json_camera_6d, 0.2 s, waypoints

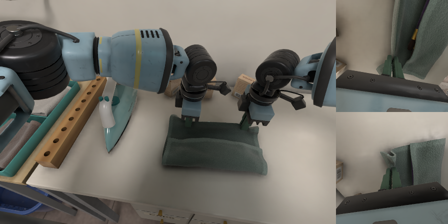R 244 42 520, 0 66 75, -15 75 -65, 4. L 66 31 526, 0 66 75, -15 74 -65, 5. Base. Head 9 49. Camera 1281, 0 -66 -75
{"right": {"position": [0.244, 0.042, 0.520], "rotation": [0.989, 0.113, -0.098, -0.150, 0.746, -0.649], "gripper": 0.004}, "left": {"position": [0.066, 0.031, 0.526], "rotation": [0.989, 0.114, -0.099, -0.151, 0.745, -0.650], "gripper": 0.005}, "base": [0.000, 0.000, 0.000], "head": [0.152, 0.849]}

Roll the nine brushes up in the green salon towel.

{"right": {"position": [0.243, 0.039, 0.506], "rotation": [0.989, 0.114, -0.098, -0.150, 0.748, -0.646], "gripper": 0.000}, "left": {"position": [0.065, 0.028, 0.512], "rotation": [0.989, 0.115, -0.097, -0.151, 0.753, -0.640], "gripper": 0.006}, "base": [0.000, 0.000, 0.000], "head": [0.154, 0.849]}
